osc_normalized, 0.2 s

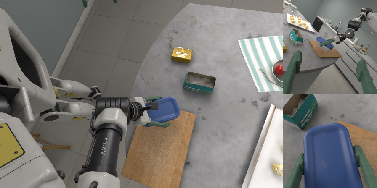R 434 -416 105, 59 -13 -80, -21 -98 1, 106. L 433 107 278, 0 -99 -12, -93 -4 38, 124. Camera 382 -550 786, 2 34 -94, 88 -45 -15

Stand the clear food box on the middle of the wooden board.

[-0.049, -0.083, 0.008, 0.000, 0.005, 0.103, -0.56, 0.000, -0.001, 0.000, 0.000, 0.000, 0.000, -1.00]
